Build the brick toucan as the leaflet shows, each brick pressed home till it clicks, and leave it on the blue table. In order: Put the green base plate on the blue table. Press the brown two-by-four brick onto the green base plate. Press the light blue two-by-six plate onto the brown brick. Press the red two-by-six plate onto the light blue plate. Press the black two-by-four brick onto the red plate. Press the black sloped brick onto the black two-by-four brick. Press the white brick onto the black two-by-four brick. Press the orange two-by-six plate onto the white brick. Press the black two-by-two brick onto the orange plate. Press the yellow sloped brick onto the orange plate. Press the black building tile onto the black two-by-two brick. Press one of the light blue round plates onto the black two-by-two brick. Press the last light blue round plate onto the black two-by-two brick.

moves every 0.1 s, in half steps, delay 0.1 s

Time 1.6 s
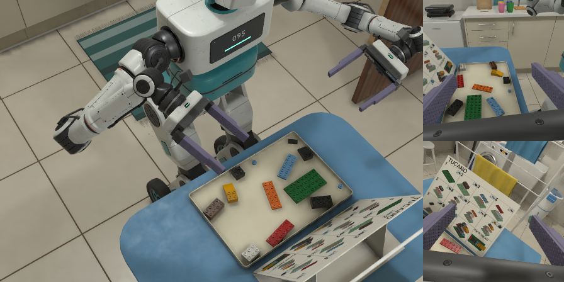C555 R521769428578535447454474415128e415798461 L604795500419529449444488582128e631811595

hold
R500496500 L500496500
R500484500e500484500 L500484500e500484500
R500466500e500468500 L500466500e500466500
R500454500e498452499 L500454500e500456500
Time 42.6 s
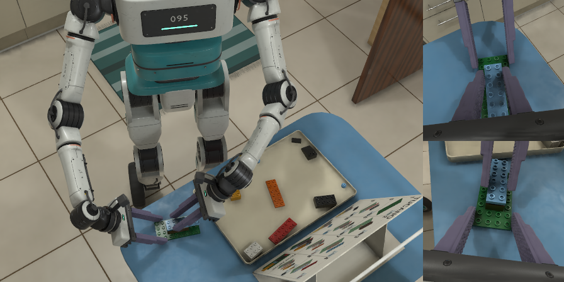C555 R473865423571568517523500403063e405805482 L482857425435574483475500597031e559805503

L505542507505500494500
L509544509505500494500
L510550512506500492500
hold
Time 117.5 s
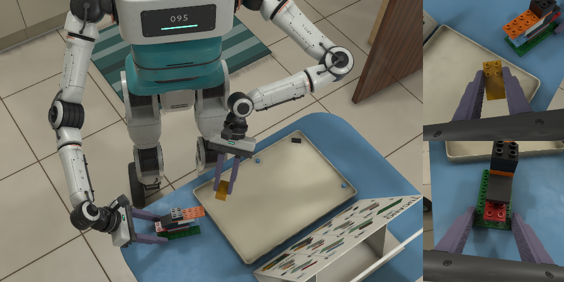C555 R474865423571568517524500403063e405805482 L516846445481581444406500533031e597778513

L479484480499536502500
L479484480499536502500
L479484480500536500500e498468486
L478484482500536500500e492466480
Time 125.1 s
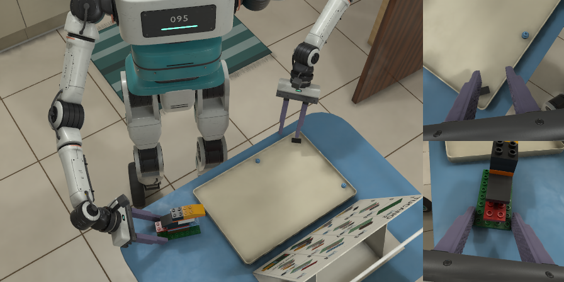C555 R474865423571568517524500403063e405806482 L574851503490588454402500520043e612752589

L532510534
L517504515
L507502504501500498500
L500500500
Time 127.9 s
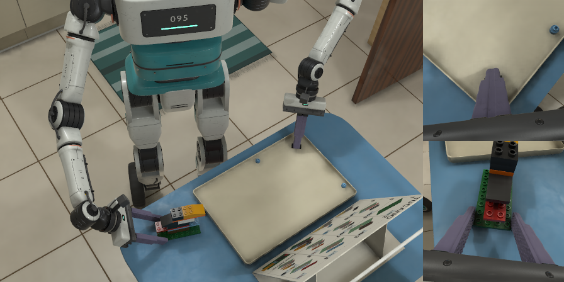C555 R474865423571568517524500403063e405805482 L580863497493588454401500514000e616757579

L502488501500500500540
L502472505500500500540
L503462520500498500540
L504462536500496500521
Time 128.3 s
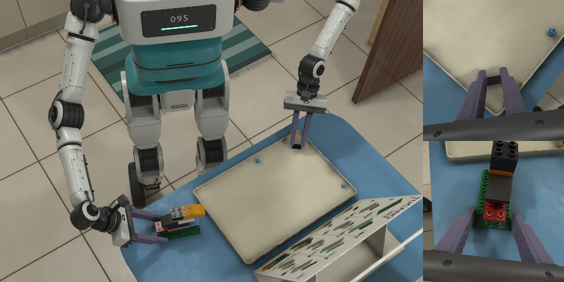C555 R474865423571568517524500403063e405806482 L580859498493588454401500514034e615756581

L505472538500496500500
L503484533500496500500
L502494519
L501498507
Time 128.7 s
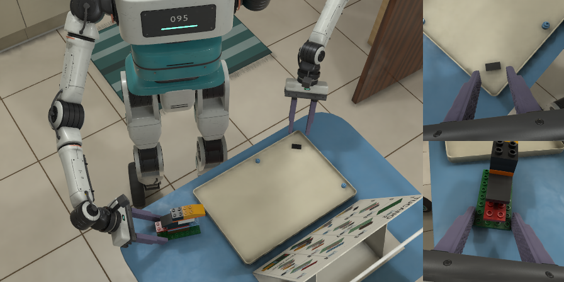C555 R474865423571568517524500403063e405806482 L581854506495588453401500511044e611751592

L500500500
hold
L501502498
L498506490
L497510479
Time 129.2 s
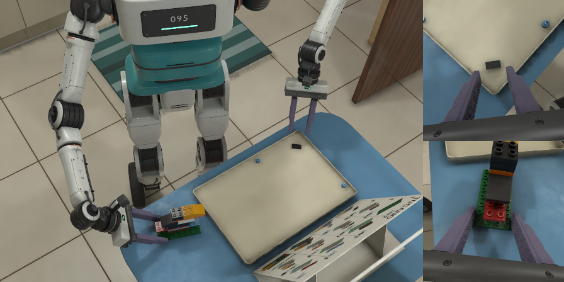C555 R474865423571568517524500403063e405806482 L581854506495588453401500511044e610751593

L498518468
L497528462
L496534469
L498534481
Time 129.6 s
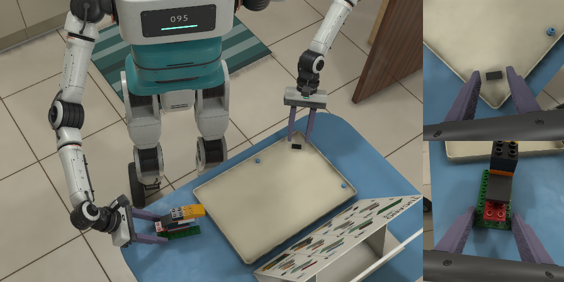C555 R474865423571568517524500403063e405806482 L580858499495588453401500511044e614755585

L499528493
L500522500500500500460
L500512500500500500460
L501504498500500500460
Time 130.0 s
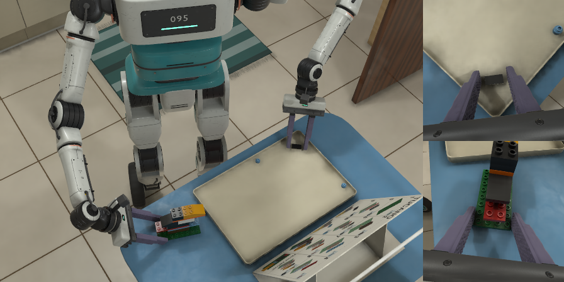C555 R474865423571568517524500403063e405806482 L580864498495588453401500511044e616757578

hold
L501498498500500500466
hold
hold
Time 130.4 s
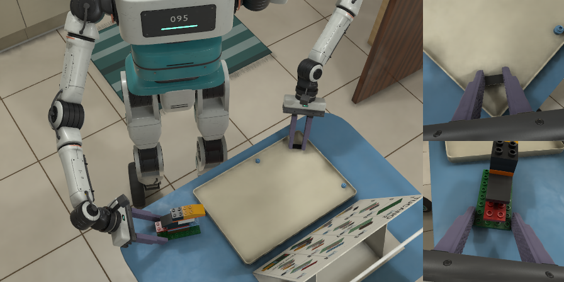C555 R474865423571568517524500403063e405806482 L580864497495588453401500511031e616758578

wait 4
L498486499500502500500
L493468496
L473456482500504500500
L452452462498508499500
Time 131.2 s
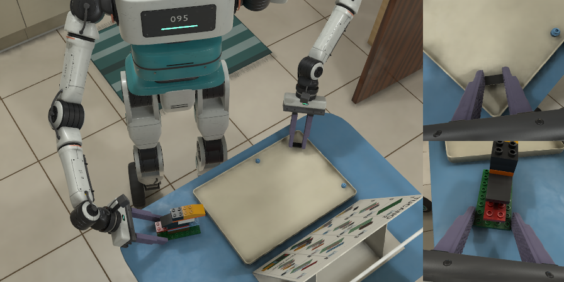C555 R474865423571568517524500403063e405806482 L579861497494588453401500512031e615757580

L432458448500516500500
L423468441500526500500
L417476438500530500500
L417478438500532500500
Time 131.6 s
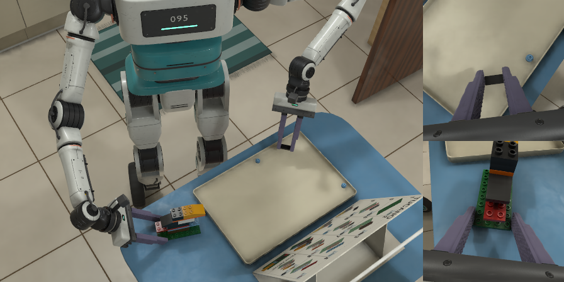C555 R474865423571568517524500403063e405806482 L564851485488588455404500527031e617761564

L418480436500534500500e497508400
L418480436499534502500e489500398
L417480438499532502500e482496399
L416480440500532500500
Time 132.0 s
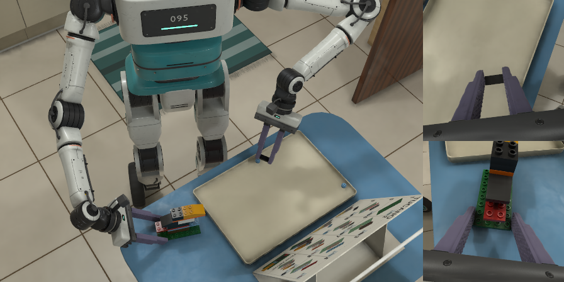C555 R474865423571568517524500403063e405806482 L545846471476588459413500550031e615762541

L419480439498532499500
L419480439497532501500
L419480439499534502500
L418480436500534500500
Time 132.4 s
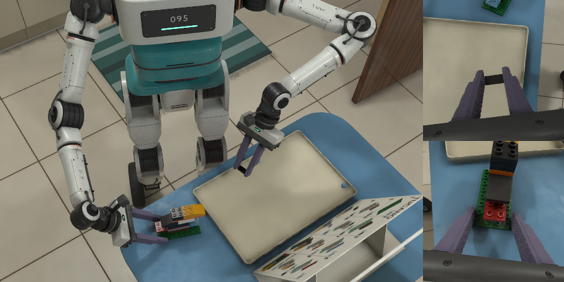C555 R474865423571568517524500403063e405806482 L529843460469588465426500567031e609761525

L417480438500532500500
L419480439497532501500e437494425
L421480440497532501500e431492429
L419480439498532499500e425504435
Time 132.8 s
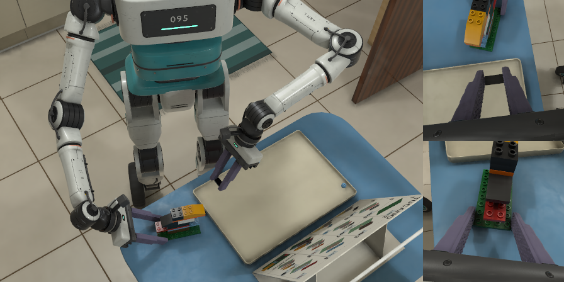C555 R474865423571568517524500403063e405806482 L511838446461588475446500584031e596760507

Re501502503 L419482439500532500500e417510438
L421486440500530500500
L422490442497524501500
L426496451497518501500
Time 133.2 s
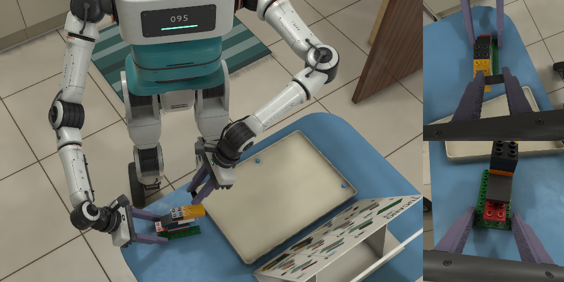C555 R474865423571568517524500403063e405806482 L493834433456588485468499595031e577762493

L446506466
L465512480498502499500
L485512490
hold
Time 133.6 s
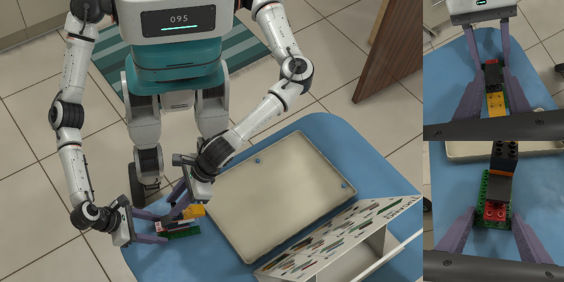C555 R474865423571568517524500403063e405806482 L480835425454588489476500597031e562764487

hold
hold
hold
L503508499
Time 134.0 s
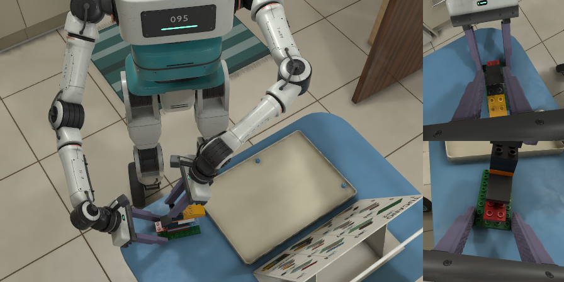C555 R474865423571568517524500403063e405806482 L480835425454588488476501597031e561765487

L505514498
L506516501
L504514502
L499510497
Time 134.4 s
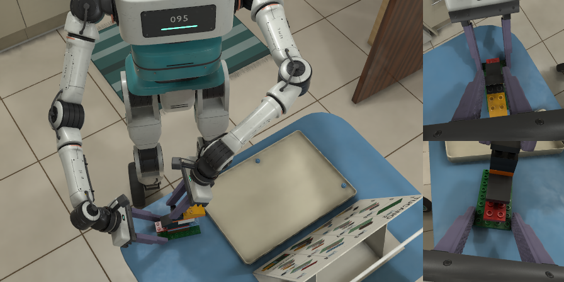C555 R474865423571568517524500403063e405806482 L481838425455588488476500597031e562766487

L496506494
L500504496
L505502498
L501502503
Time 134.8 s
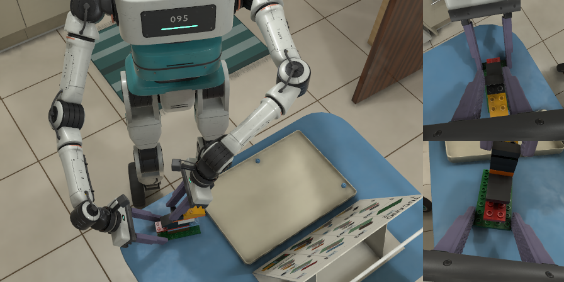C555 R474865423571568517524500403063e405806482 L481839425454588488476500597031e561767487

L496504504
L498504504
L502506501503500499500
L503514504
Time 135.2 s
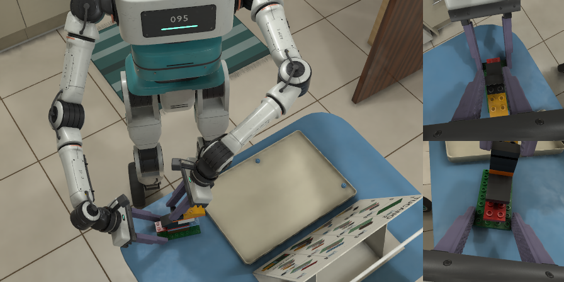C555 R474865423571568518524500403063e406806482 L481839425454588488476501597031e561767487

L503520504504500497500
L504524506
L505530507
L505532507504502496500
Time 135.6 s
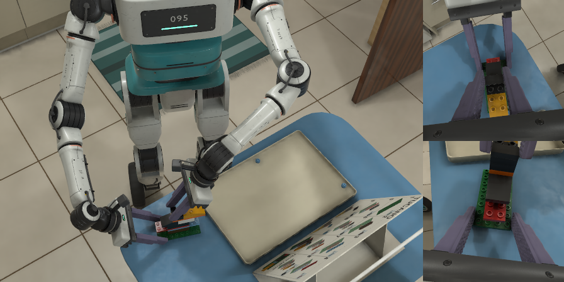C555 R474865423571568518524500403063e406806482 L481840425454588488475500597031e561767487

hold
hold
L503516504502500496500
L502504501501500498514
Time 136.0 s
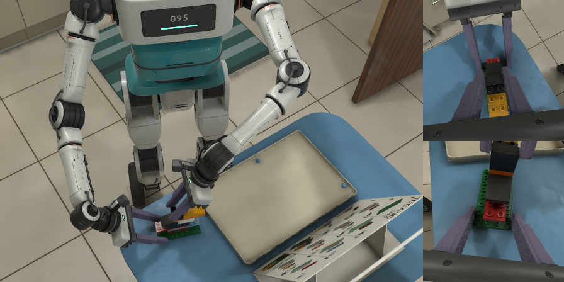C555 R474865423571568518524500403063e406806482 L481840425454588488476500597031e561767487

L500500500
hold
hold
hold
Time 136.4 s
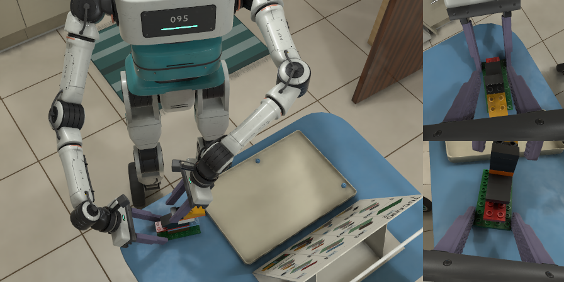C555 R474865423571568518524500403063e405806482 L481840425455588489476500597045e561767487

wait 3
L503498499
L513488502
L525478508500498500477
L545478527500494500500
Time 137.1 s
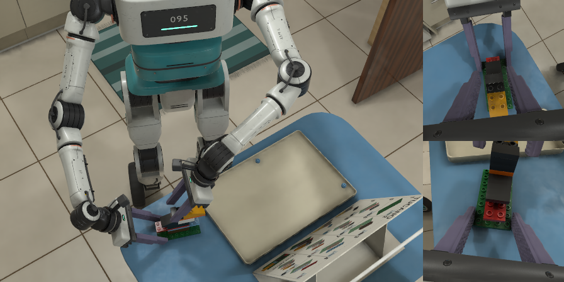C555 R474865423571568518524500403063e405806482 L482838425455589489476500597045e562766487

L559484543502486501500
L556492544502476501500
L546502541502468501500
L537508537500464500500
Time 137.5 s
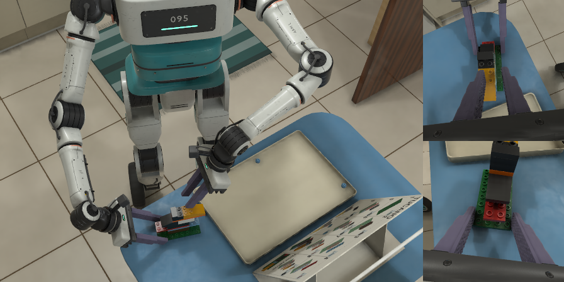C555 R474865423571568518524500403063e406806482 L493835433456588483465500594022e577762493

L534510535502462501500
L534510535502462501500
L533514537502464501500
L531514536500464500500e524490519
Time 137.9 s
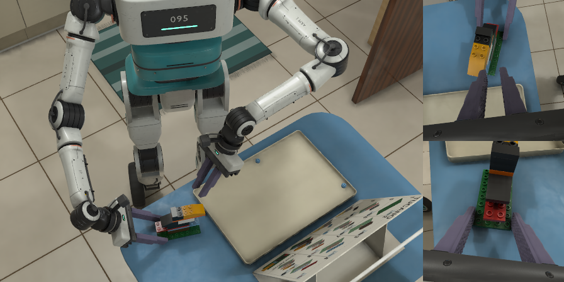C555 R474865423571568518524500403063e406806482 L501836441462588471440500580022e587759500

Re496504503 L533514537501462498500e522496518
L534512535503462499500
L534514535502462501500
L533514537500462500500
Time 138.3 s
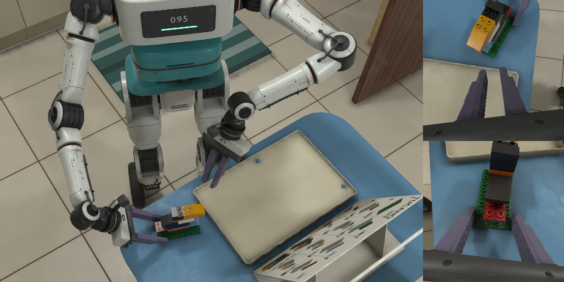C555 R474865423571568517524500403063e405806482 L508839449472588462420500560022e593759504

L533514537500462500500
L533514537500462500500
L535514538500462500500
L535512538500464500500
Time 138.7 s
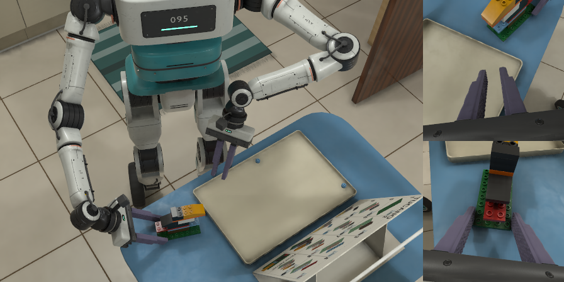C555 R474865423571568517524500403063e405806482 L515842457483588455406500535022e596763508

L535512538503464499500e502512505
L532514539503462499500
L532514539500462500500
L534514540500462500500
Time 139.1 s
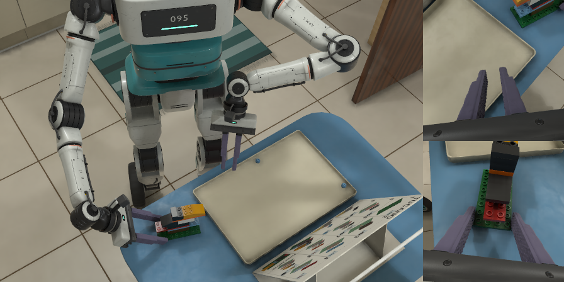C555 R474865423571568517524500403063e406805482 L524845467498588452400500504022e598769510

L535514538501462498500
L535514538501464498500
L534514540501464498500e496520500
L534514540501462498500
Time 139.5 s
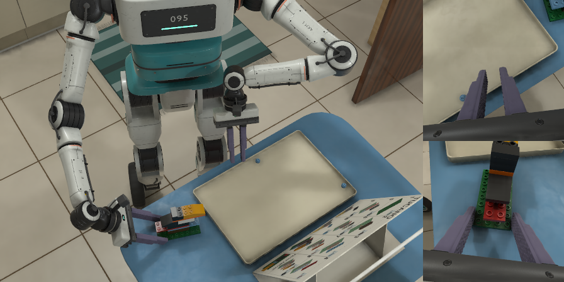C555 R474865423571568517524500403063e405806482 L531848475511588453403500475022e597774512

L534512540500462500500
L536514543500464500500
L537516546501468498500
L531514540501478498500
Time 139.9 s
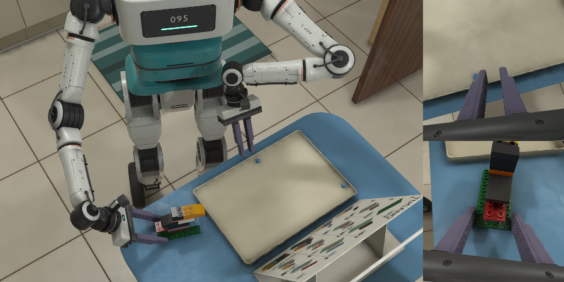C555 R474865423571568517524500403063e405806482 L539851485524588458414499450022e597780514

L525510531501490498500
L516506517500496500500
L506502505
hold
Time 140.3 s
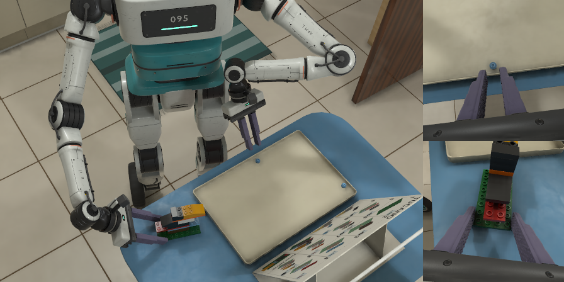C555 R474865423571568517524500403063e405806482 L544852490527587460418500443022e599781517

hold
L504506493
L508512484
L514522476
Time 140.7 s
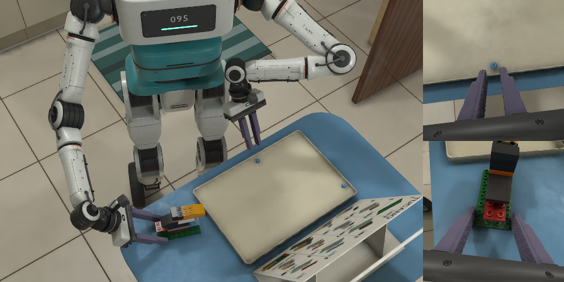C555 R474865423571568517524500403063e405806482 L544853490527587460418500443022e600781518

L519528471e506490505
L518530473e504492504
L514528478
L508524488
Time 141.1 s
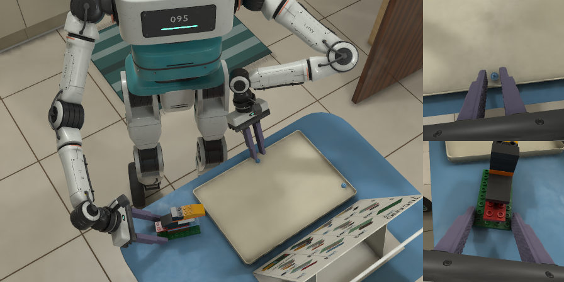C555 R474865423571568517524500403063e405806482 L548858484528587460418500443022e601780519

L502518496
L498510499
hold
hold
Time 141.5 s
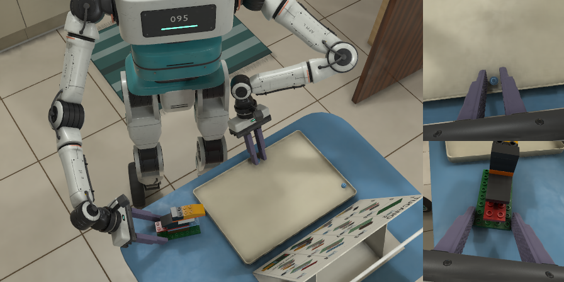C555 R474865423571568517524500403063e405806482 L548862483527588460418500443022e601781520

L500500500501500498496
hold
hold
hold
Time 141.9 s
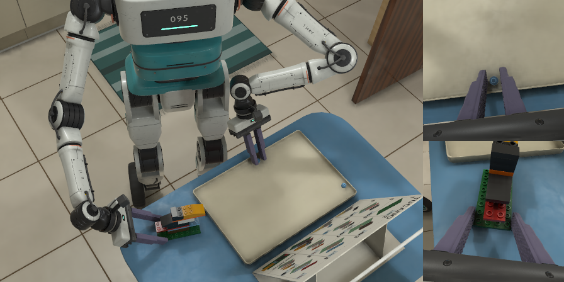C555 R474865423571568517524500403063e405806482 L548862483528587460418501443022e601781519

hold
L500500500500500500496
hold
hold
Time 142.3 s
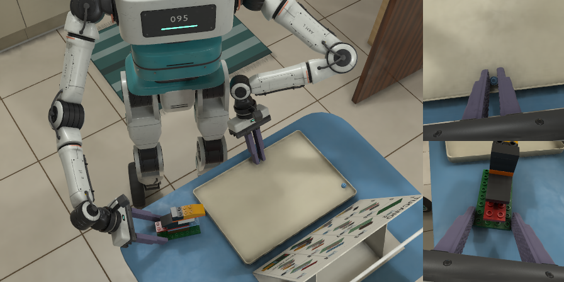C555 R474865423571568517524500403063e405806482 L548862483528587460418501443014e601781519

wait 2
L500502500
L500504500500500500503
L500506500
hold
L500506500500500500495
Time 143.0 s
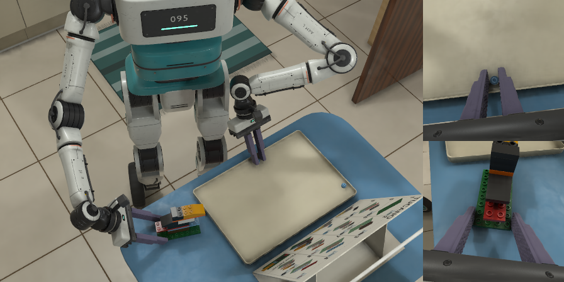C555 R474865423571568517524500403063e405806482 L548863483528587460418501443017e601781519

hold
hold
hold
hold
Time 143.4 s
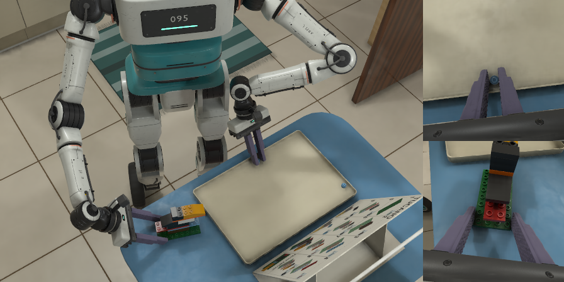C555 R474865423571568517524500403063e405806482 L549864483528587460418500443015e600782519

hold
hold
L501500498500500500496
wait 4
L500498500
L498482499
L494462495500502500500
L476448477500506500500
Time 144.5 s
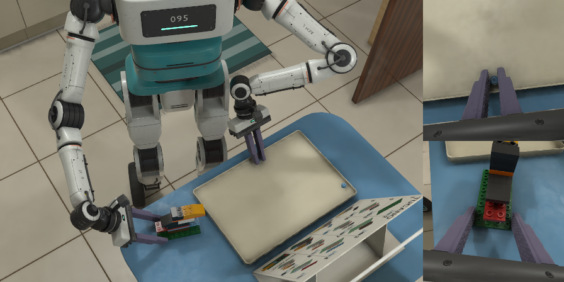C555 R474865423571568517524500403063e405806482 L548862483528587460418500443015e601781519

L455444457500514500500
L439452444502524501500e469474451
L431462441500532500500e469470451
L428470439500536500500
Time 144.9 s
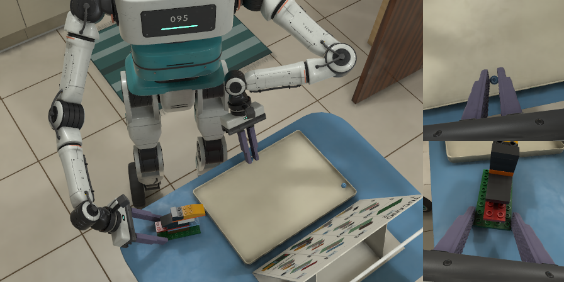C555 R474865423571568517524500403063e405806482 L540851475523588458412500452015e597776512

L427472436499538502500
L427474436499538502500
L426474438499538502500
L426474438499538502500e469472469
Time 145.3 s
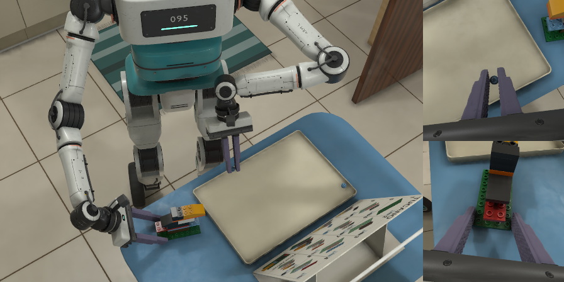C555 R474865423571568517524500403063e405806482 L524844461511588453402501479015e589771503

L428472439499538502500
L428474439500538500500
L426474438500536500500
L426474438499536502500
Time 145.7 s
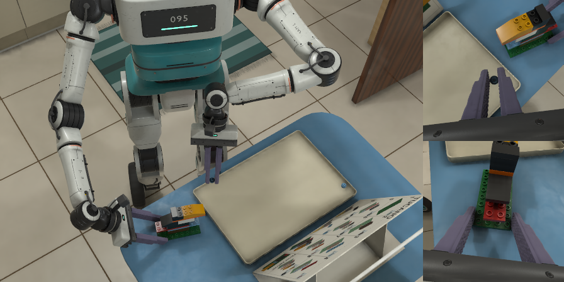C555 R474865423571568517524500403063e405806482 L508838448497588452400501507015e582766496

L429476437499536502500
L431482436499534502500
L437490439499528502500
L456502451499516502500
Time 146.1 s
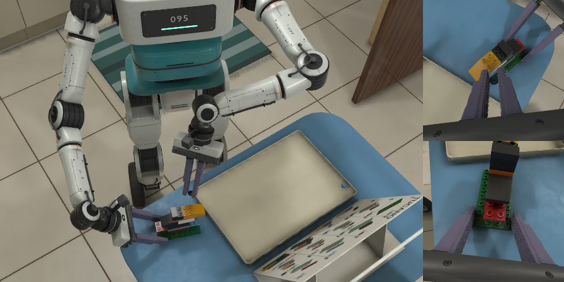C555 R474865423571568517524500403063e405806482 L491833434484588455406500533015e572763490

L475512465499506502500
L491510482
L498504495498500499500
Le496494498
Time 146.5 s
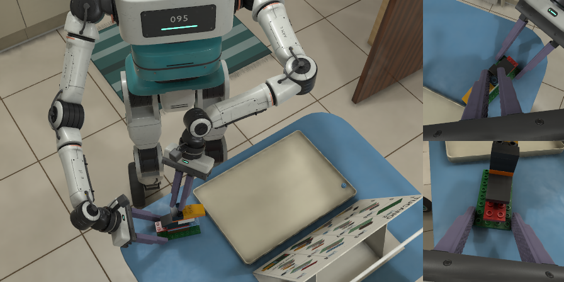C555 R474865423571568517524500403063e405806482 L485834426480588456409500541015e565765488

hold
hold
hold
hold
L501502498500506500500
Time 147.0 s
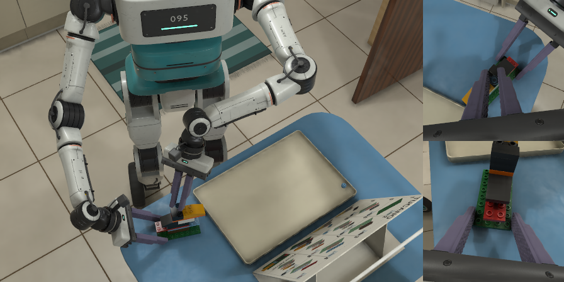C555 R474865423571568517524500403063e405805482 L485834426481587456409500541015e565764488

L500500500500510500500
L502500501500512500500
L500500500500514500500
L500500500502516501500
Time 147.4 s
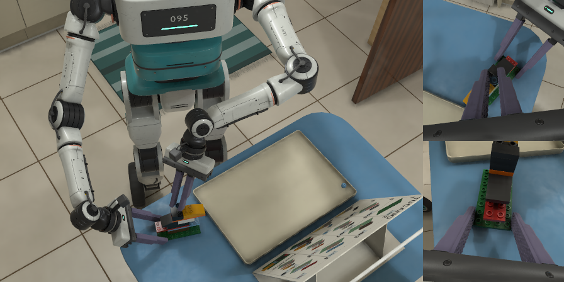C555 R474865423571568517524500403063e405805482 L485834426478587457411501546015e566764488

L500500500502516501500
L500500500500516500500
L500500500500516500500
L500500500500516500500
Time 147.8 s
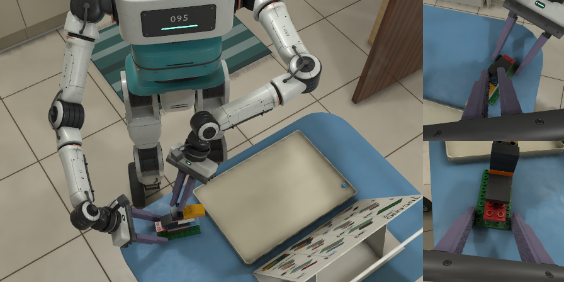C555 R474865423571568517524500403063e405805482 L485834426472588461419500558015e569764489

L500500500499514502500
L499500502500514500500
L499500502500516500500
L498500499500516500500
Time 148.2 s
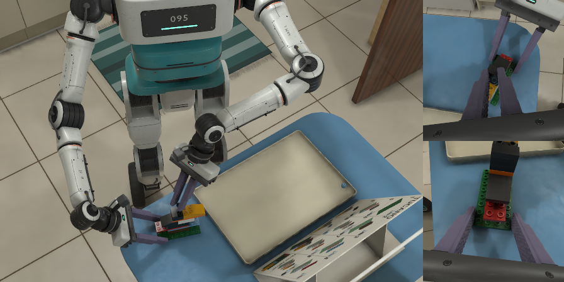C555 R474865423571568517524500403063e405805482 L485834426468587463425500566015e570764490

L500502500500516500500
L500502500500516500500
L500502500500514500500
L500502500500514500500
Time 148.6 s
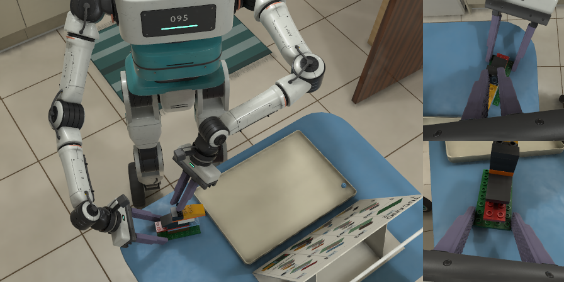C555 R474865423571568517524500403063e405805482 L484834427464587468434500575015e571765490

L499502502500514500500
L499510502502512501500
L502518501
L500518500500502500500
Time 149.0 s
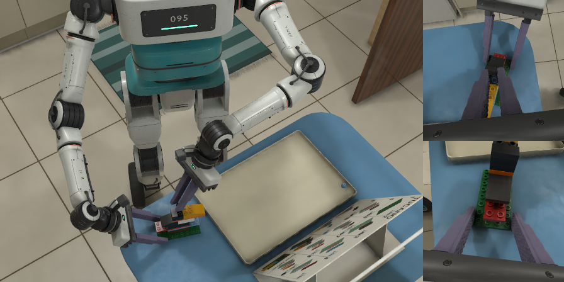C555 R474865423571568517524500403063e405805482 L484835427461587472442500581015e571766490

L499516502
L498510499
L498504495
L502506496
